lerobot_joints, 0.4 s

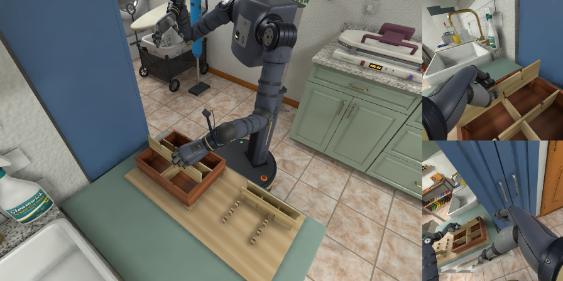R joints 41 36 -20 133 -115 81 -95, 449 -59 405, -8 84 -53, 99 1 -13, 96, tips 15 -12 123, 21 106 124, 4 106 125, -13 107 122, -28 104 102. L joints 9 14 34 100 43 -69 -5, 547 416 139, 37 -38 -85, -91 -32 -25, 0, tips 18 -43 122, 21 -59 125, 3 -54 123, -10 -40 66, -22 -39 60. Torso joints 790. Base. Camera 630 998 809, -25 -67 -70, -94 33 1
{"right_j1.pos": 41.0, "right_j2.pos": 35.7, "right_j3.pos": -19.7, "right_j4.pos": 133.0, "right_j5.pos": -114.8, "right_j6.pos": 81.2, "right_j7.pos": -94.6, "right_grip.pos": 100, "right_thumb_x.pos": 15.0, "right_thumb_y.pos": -11.9, "right_thumb_z.pos": 123.1, "right_index_x.pos": 21.1, "right_index_y.pos": 105.6, "right_index_z.pos": 124.2, "right_middle_x.pos": 3.9, "right_middle_y.pos": 106.2, "right_middle_z.pos": 125.3, "right_ring_x.pos": -12.5, "right_ring_y.pos": 106.7, "right_ring_z.pos": 121.6, "right_little_x.pos": -28.2, "right_little_y.pos": 104.4, "right_little_z.pos": 102.2, "left_j1.pos": 8.6, "left_j2.pos": 13.6, "left_j3.pos": 33.6, "left_j4.pos": 100.4, "left_j5.pos": 43.0, "left_j6.pos": -68.5, "left_j7.pos": -5.4, "left_grip.pos": 0, "left_thumb_x.pos": 17.8, "left_thumb_y.pos": -42.9, "left_thumb_z.pos": 122.2, "left_index_x.pos": 21.3, "left_index_y.pos": -59.2, "left_index_z.pos": 124.6, "left_middle_x.pos": 3.1, "left_middle_y.pos": -53.9, "left_middle_z.pos": 122.6, "left_ring_x.pos": -9.6, "left_ring_y.pos": -40.0, "left_ring_z.pos": 66.0, "left_little_x.pos": -21.6, "left_little_y.pos": -39.1, "left_little_z.pos": 59.8, "t1.pos": 790.3, "forward.pos": 0.0, "left.pos": 0.0, "turn_left.pos": 0.0}

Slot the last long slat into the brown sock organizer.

{"right_j1.pos": 41.0, "right_j2.pos": 35.6, "right_j3.pos": -19.7, "right_j4.pos": 133.0, "right_j5.pos": -114.8, "right_j6.pos": 81.2, "right_j7.pos": -94.6, "right_grip.pos": 100, "right_thumb_x.pos": 14.9, "right_thumb_y.pos": -11.9, "right_thumb_z.pos": 123.1, "right_index_x.pos": 21.1, "right_index_y.pos": 105.6, "right_index_z.pos": 124.3, "right_middle_x.pos": 3.9, "right_middle_y.pos": 106.2, "right_middle_z.pos": 125.3, "right_ring_x.pos": -12.6, "right_ring_y.pos": 106.7, "right_ring_z.pos": 121.6, "right_little_x.pos": -28.2, "right_little_y.pos": 104.3, "right_little_z.pos": 102.2, "left_j1.pos": 8.5, "left_j2.pos": 13.5, "left_j3.pos": 32.4, "left_j4.pos": 100.1, "left_j5.pos": 41.1, "left_j6.pos": -68.0, "left_j7.pos": -5.6, "left_grip.pos": 0, "left_thumb_x.pos": 19.3, "left_thumb_y.pos": -61.1, "left_thumb_z.pos": 113.9, "left_index_x.pos": 20.7, "left_index_y.pos": -49.0, "left_index_z.pos": 120.8, "left_middle_x.pos": 4.4, "left_middle_y.pos": -46.3, "left_middle_z.pos": 118.8, "left_ring_x.pos": -9.7, "left_ring_y.pos": -39.9, "left_ring_z.pos": 66.0, "left_little_x.pos": -21.2, "left_little_y.pos": -39.2, "left_little_z.pos": 59.8, "t1.pos": 790.3, "forward.pos": 0.0, "left.pos": 0.0, "turn_left.pos": 0.0}
